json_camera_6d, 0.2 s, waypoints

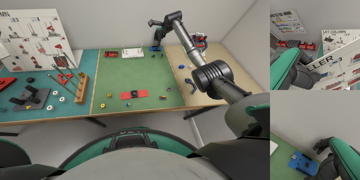R 162 -348 658, -1 46 89, -5 -89 46, 72, tips 15 2 124, 23 91 126, 6 86 126, -10 40 66, -21 39 59. L -653 -157 67, 25 38 89, 68 59 -44, 0, tips 15 -36 123, 20 -48 125, 5 -49 123, -13 -48 122, -28 -49 109. Base. Head -6 56. Camera 1312, 1 -49 -87
{"right": {"position": [0.162, -0.348, 0.658], "rotation": [-0.999, 0.037, -0.032, -0.048, -0.888, 0.457], "gripper": 0.072, "thumb": [0.015, 0.002, 0.124], "index": [0.023, 0.091, 0.126], "middle": [0.006, 0.086, 0.126], "ring": [-0.010, 0.040, 0.066], "little": [-0.021, 0.039, 0.059]}, "left": {"position": [-0.653, -0.157, 0.067], "rotation": [0.693, -0.713, 0.108, 0.676, 0.589, -0.444], "gripper": 0.000, "thumb": [0.015, -0.036, 0.123], "index": [0.020, -0.048, 0.125], "middle": [0.005, -0.049, 0.123], "ring": [-0.013, -0.048, 0.122], "little": [-0.028, -0.049, 0.109]}, "base": [0.000, 0.000, 0.000], "head": [-0.101, 0.971]}

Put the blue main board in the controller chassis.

{"right": {"position": [0.161, -0.350, 0.665], "rotation": [-0.998, 0.042, -0.036, -0.054, -0.871, 0.488], "gripper": 0.079, "thumb": [0.015, 0.002, 0.125], "index": [0.023, 0.091, 0.126], "middle": [0.007, 0.101, 0.124], "ring": [-0.010, 0.041, 0.066], "little": [-0.021, 0.039, 0.059]}, "left": {"position": [-0.653, -0.157, 0.067], "rotation": [0.693, -0.713, 0.108, 0.676, 0.589, -0.443], "gripper": 0.000, "thumb": [0.017, -0.054, 0.116], "index": [0.019, -0.031, 0.117], "middle": [0.005, -0.046, 0.122], "ring": [-0.012, -0.046, 0.120], "little": [-0.027, -0.050, 0.109]}, "base": [0.000, 0.000, 0.000], "head": [-0.101, 0.970]}
